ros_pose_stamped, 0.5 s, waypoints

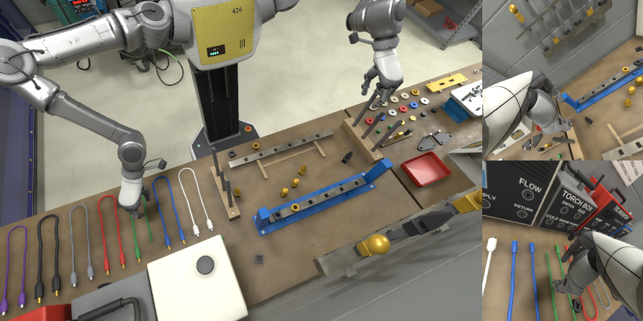R 521 -470 921, -1 -2 -100, 79 -61 1, 27, tips 14 21 134, 17 81 135, 7 47 81, -11 43 71. L 541 332 1148, 0 0 -100, -100 0 0, 24, tips 14 -22 134, 16 -79 135, 7 -47 80, -11 -44 71. Base. Camera 881 -252 1727, -44 18 -88, 38 93 0
right_pose: {position: {x: 0.5207, y: -0.4705, z: 0.9210}, orientation: {x: 0.896, y: 0.443, z: -0.008, w: 0.009}}
right_gripper: {position: 0.0268}
right_thumb: {thumb_x: 0.0137, thumb_y: 0.0209, thumb_z: 0.1339}
right_index: {index_x: 0.0166, index_y: 0.0805, index_z: 0.1351}
right_middle: {middle_x: 0.0070, middle_y: 0.0472, middle_z: 0.0805}
right_ring: {ring_x: -0.0106, ring_y: 0.0432, ring_z: 0.0709}
left_pose: {position: {x: 0.5408, y: 0.3319, z: 1.1480}, orientation: {x: 0.706, y: -0.708, z: 0.001, w: 0.000}}
left_gripper: {position: 0.0242}
left_thumb: {thumb_x: 0.0140, thumb_y: -0.0224, thumb_z: 0.1339}
left_index: {index_x: 0.0161, index_y: -0.0789, index_z: 0.1351}
left_middle: {middle_x: 0.0067, middle_y: -0.0467, middle_z: 0.0801}
left_ring: {ring_x: -0.0110, ring_y: -0.0438, ring_z: 0.0709}
base: {forward: 0.0000, left: 0.0000, turn_left: 0.000}

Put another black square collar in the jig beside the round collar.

right_pose: {position: {x: 0.4221, y: -0.5807, z: 0.8564}, orientation: {x: 0.911, y: 0.413, z: -0.001, w: -0.002}}
right_gripper: {position: 0.0265}
right_thumb: {thumb_x: 0.0142, thumb_y: 0.0207, thumb_z: 0.1339}
right_middle: {middle_x: 0.0070, middle_y: 0.0472, middle_z: 0.0806}
right_ring: {ring_x: -0.0106, ring_y: 0.0434, ring_z: 0.0706}
left_pose: {position: {x: 0.5411, y: 0.3319, z: 1.1478}, orientation: {x: 0.706, y: -0.708, z: 0.001, w: 0.000}}
left_gripper: {position: 0.0243}
left_thumb: {thumb_x: 0.0140, thumb_y: -0.0219, thumb_z: 0.1338}
left_index: {index_x: 0.0164, index_y: -0.0788, index_z: 0.1351}
left_middle: {middle_x: 0.0065, middle_y: -0.0472, middle_z: 0.0797}
left_ring: {ring_x: -0.0110, ring_y: -0.0437, ring_z: 0.0706}
